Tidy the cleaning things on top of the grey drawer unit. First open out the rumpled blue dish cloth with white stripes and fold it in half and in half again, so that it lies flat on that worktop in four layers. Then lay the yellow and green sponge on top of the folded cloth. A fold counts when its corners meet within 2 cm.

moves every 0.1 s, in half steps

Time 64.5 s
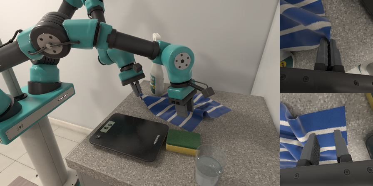C529 R536587373519598491432507427030 L495584403534587465408524470003

R486498477488502508500
R494498487493502504500
hold
R500500500500500500500
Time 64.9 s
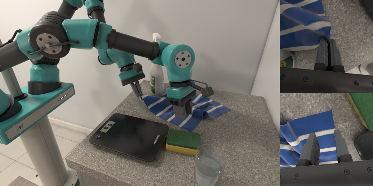C529 R534587369515598485430500428030 L495584403534587466408524470003

hold
R500502500
R504508494500498500500
R510516486500496500500
R514524479499494498500
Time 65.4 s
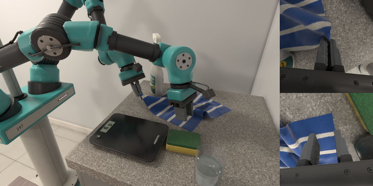C529 R535589368515598486431500427030 L495584403534587466408524470003

R513530477497492499500
R509532484497494499500
R506528494
R501520497
